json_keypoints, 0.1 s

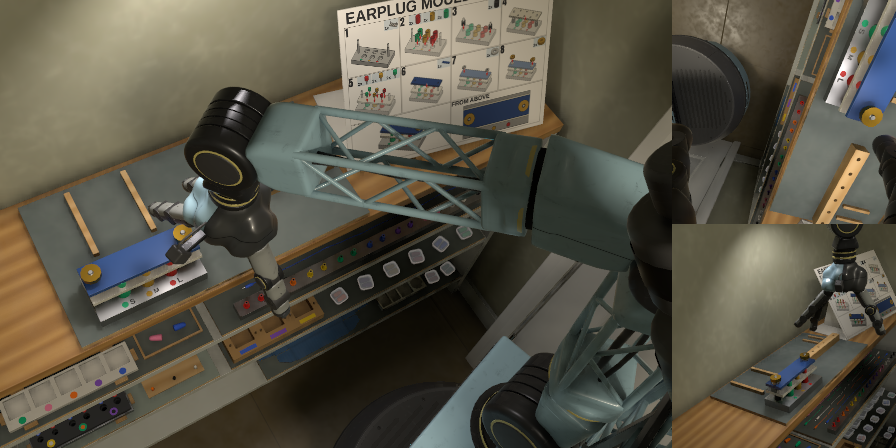R 517 190 205, 0 0 -100, 100 -3 0, 152, tips 0 -93 176, 30 124 157, 0 91 178, -30 125 157. Camera 187 508 1108, 25 -44 -86, -74 -66 12
{"arm": {"points": [516.7, 190.1, 325.1, 430.8, 193.3, 204.9, 603.0, 187.5, 205.2], "thumb": [0.0, -93.1, 175.9], "index": [30.3, 124.5, 157.2], "middle": [0.0, 90.6, 178.0], "ring": [-30.3, 124.7, 156.9]}}

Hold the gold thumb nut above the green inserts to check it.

{"done": true}
